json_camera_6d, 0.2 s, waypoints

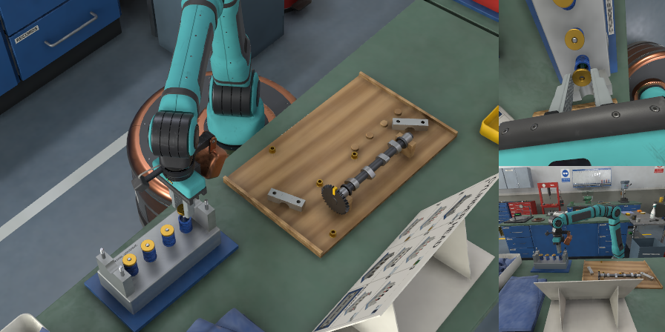R -139 85 1741, 2 64 76, -70 -53 47, 28. Camera 1533, -2 -64 -77
{"arm": {"position": [-0.139, 0.085, 1.741], "rotation": [-0.710, 0.548, -0.443, -0.704, -0.533, 0.468], "gripper": 0.028}}

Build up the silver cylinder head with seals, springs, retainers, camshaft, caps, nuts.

{"arm": {"position": [-0.138, 0.090, 1.746], "rotation": [-0.709, 0.548, -0.443, -0.704, -0.534, 0.468], "gripper": 0.000}}
